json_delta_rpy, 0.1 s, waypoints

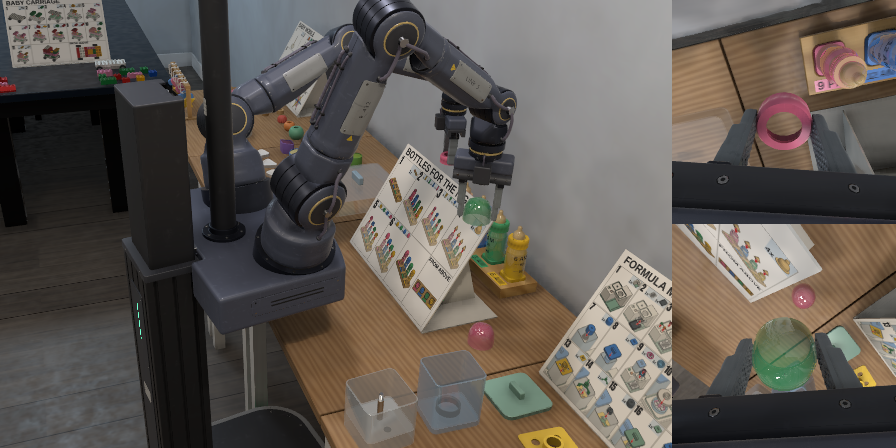R 402 -280 299, -1 0 -100, 72 -70 0, 55. L 669 149 208, 0 0 -100, -44 -90 0, 48. Base. Camera -496 -1266 954, 44 76 -47, 87 -49 3

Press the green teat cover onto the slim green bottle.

{"right": {"position": {"x": 110.0, "y": 53.0, "z": 24.8}, "rotation": {"roll": 0.0, "pitch": -0.4, "yaw": 0.1}, "grip": 0.43}, "left": {"position": {"x": 0.5, "y": -27.3, "z": -5.6}, "rotation": {"roll": 0.1, "pitch": 0.1, "yaw": 42.6}, "grip": 0.37}, "base": {"forward": -0.1, "left": -0.1, "turn_left": 0.0}}
